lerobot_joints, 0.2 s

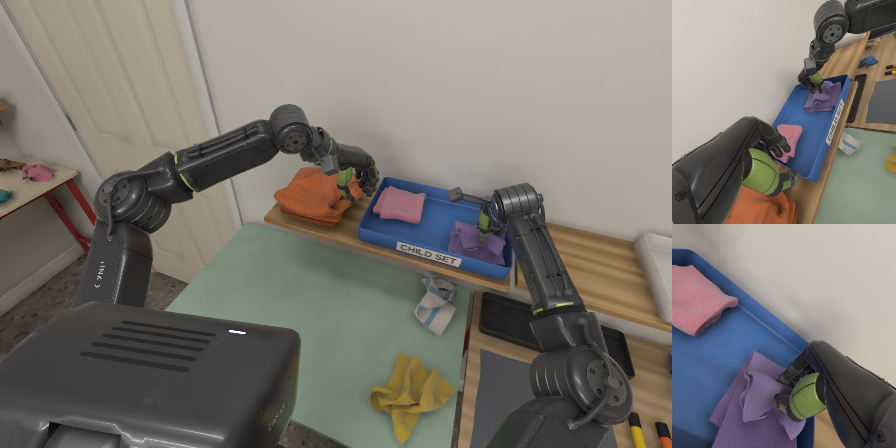R joints 93 32 -71 60 62 -70 28, 703 -250 377, 11 0 -99, 99 -1 11, 4, tips 11 29 124, 19 46 124, 4 48 126, -12 48 122, -27 49 110. L joints 117 26 -90 77 101 -61 14, 579 29 498, 13 -11 -98, -75 64 -17, 26, tips 15 -27 125, 21 -67 125, 4 -68 125, -13 -67 122, -28 -70 109. Torso joints 447. Base. Camera 28 -136 923, 69 28 -67, 37 -93 0
{"right_j1.pos": 93.2, "right_j2.pos": 32.2, "right_j3.pos": -71.0, "right_j4.pos": 60.4, "right_j5.pos": 61.9, "right_j6.pos": -70.4, "right_j7.pos": 27.6, "right_grip.pos": 4, "right_thumb_x.pos": 10.7, "right_thumb_y.pos": 28.7, "right_thumb_z.pos": 123.7, "right_index_x.pos": 18.8, "right_index_y.pos": 46.4, "right_index_z.pos": 124.2, "right_middle_x.pos": 3.7, "right_middle_y.pos": 48.4, "right_middle_z.pos": 126.0, "right_ring_x.pos": -12.4, "right_ring_y.pos": 47.5, "right_ring_z.pos": 121.9, "right_little_x.pos": -27.3, "right_little_y.pos": 49.5, "right_little_z.pos": 109.5, "left_j1.pos": 117.5, "left_j2.pos": 26.4, "left_j3.pos": -90.0, "left_j4.pos": 76.8, "left_j5.pos": 100.8, "left_j6.pos": -61.2, "left_j7.pos": 14.3, "left_grip.pos": 27, "left_thumb_x.pos": 15.2, "left_thumb_y.pos": -26.7, "left_thumb_z.pos": 124.6, "left_index_x.pos": 21.1, "left_index_y.pos": -67.5, "left_index_z.pos": 125.4, "left_middle_x.pos": 3.8, "left_middle_y.pos": -67.6, "left_middle_z.pos": 125.1, "left_ring_x.pos": -12.6, "left_ring_y.pos": -67.4, "left_ring_z.pos": 121.8, "left_little_x.pos": -27.9, "left_little_y.pos": -69.7, "left_little_z.pos": 108.9, "t1.pos": 447.4, "forward.pos": 0.0, "left.pos": 0.0, "turn_left.pos": 0.0}

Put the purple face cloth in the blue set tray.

{"right_j1.pos": 93.0, "right_j2.pos": 33.5, "right_j3.pos": -70.8, "right_j4.pos": 63.0, "right_j5.pos": 62.2, "right_j6.pos": -71.9, "right_j7.pos": 28.6, "right_grip.pos": 26, "right_thumb_x.pos": 14.7, "right_thumb_y.pos": 19.6, "right_thumb_z.pos": 124.7, "right_index_x.pos": 20.8, "right_index_y.pos": 72.4, "right_index_z.pos": 126.2, "right_middle_x.pos": 3.7, "right_middle_y.pos": 71.4, "right_middle_z.pos": 126.0, "right_ring_x.pos": -13.5, "right_ring_y.pos": 71.5, "right_ring_z.pos": 123.9, "right_little_x.pos": -29.3, "right_little_y.pos": 72.5, "right_little_z.pos": 110.5, "left_j1.pos": 117.5, "left_j2.pos": 26.4, "left_j3.pos": -90.0, "left_j4.pos": 76.8, "left_j5.pos": 100.8, "left_j6.pos": -61.2, "left_j7.pos": 14.4, "left_grip.pos": 27, "left_thumb_x.pos": 15.3, "left_thumb_y.pos": -25.9, "left_thumb_z.pos": 124.8, "left_index_x.pos": 21.1, "left_index_y.pos": -67.5, "left_index_z.pos": 125.4, "left_middle_x.pos": 3.8, "left_middle_y.pos": -66.9, "left_middle_z.pos": 125.8, "left_ring_x.pos": -12.6, "left_ring_y.pos": -67.0, "left_ring_z.pos": 121.5, "left_little_x.pos": -27.9, "left_little_y.pos": -69.9, "left_little_z.pos": 108.9, "t1.pos": 447.4, "forward.pos": 0.0, "left.pos": -0.1, "turn_left.pos": 0.0}
